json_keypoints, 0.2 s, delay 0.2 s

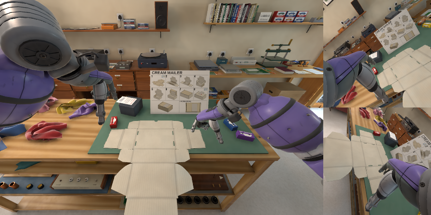R 497 -178 980, -12 -14 -98, 65 74 -18, 72, tips 15 -12 123, 15 105 124, 6 44 75, -10 40 66. L 458 158 1149, 0 0 -100, -100 0 0, 72, tips 15 12 123, 15 -106 124, 6 -43 74, -10 -40 66. Base. Head 0 36. Camera 160 0 1363, 81 0 -59, 0 -100 0
{"right": {"points": [512.2, -162.0, 1097.8, 467.6, -212.4, 988.4, 527.0, -144.5, 971.4], "thumb": [15.1, -12.3, 123.0], "index": [14.9, 105.5, 123.6], "middle": [6.1, 43.6, 74.6], "ring": [-9.9, 40.4, 66.0]}, "left": {"points": [457.6, 158.0, 1268.8, 411.7, 157.9, 1148.8, 503.3, 157.9, 1148.7], "thumb": [15.1, 12.3, 123.0], "index": [15.4, -105.6, 123.7], "middle": [6.1, -43.2, 74.3], "ring": [-10.2, -40.0, 65.8]}, "base": [0.0, 0.0, 0.000], "head": [0.001, 0.629]}

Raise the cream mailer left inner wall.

{"right": {"points": [510.9, -170.4, 1096.0, 463.2, -221.5, 988.2, 522.0, -153.9, 969.1], "thumb": [14.9, -11.9, 123.1], "index": [14.9, 105.7, 124.2], "middle": [6.3, 43.1, 75.0], "ring": [-9.5, 40.4, 65.7]}, "left": {"points": [457.7, 158.1, 1268.7, 411.7, 158.1, 1148.7, 503.5, 158.0, 1148.6], "thumb": [15.0, 12.0, 123.1], "index": [15.4, -105.7, 124.1], "middle": [5.9, -43.1, 74.6], "ring": [-10.2, -40.0, 65.7]}}
